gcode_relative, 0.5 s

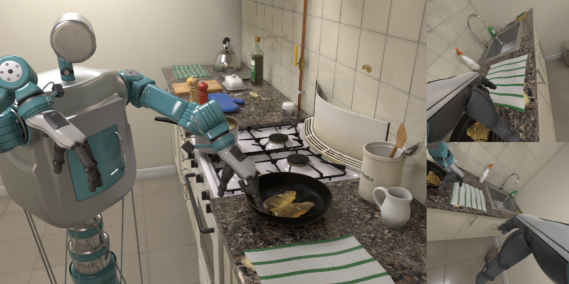R 428 -284 1216, 0 0 -100, 100 0 0, 96, tips 15 -12 123, 21 106 124, 4 106 125. L 636 17 1058, -1 -2 -100, -100 4 1, 72, tips 15 12 123, 16 -106 124, 7 -44 74. Camera 1048 -701 1592, -51 75 -41, 84 55 -3

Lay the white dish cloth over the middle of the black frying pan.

T1 G91 G1 X-1.8 Y0.2 Z-16.5
T2 G91 G1 X-0.9 Y0.4 Z-15.5 A0.0 B0.0 C0.0 S72.1
